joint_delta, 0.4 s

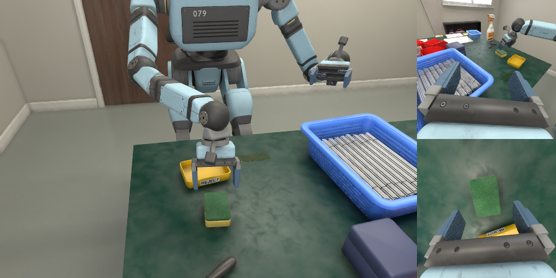R joints 64 6 -53 45 -145 76 36, 852 -132 89, 37 -4 -93, -10 -99 0, 94. L joints 7 33 -2 119 71 -38 144, 582 295 234, 77 -63 -7, -64 -76 -13, 94. Torso joints 254. Camera 1394 -244 604, -81 14 -57, 16 99 1

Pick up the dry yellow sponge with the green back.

R525450456343542399461492 L500500500500500500500500
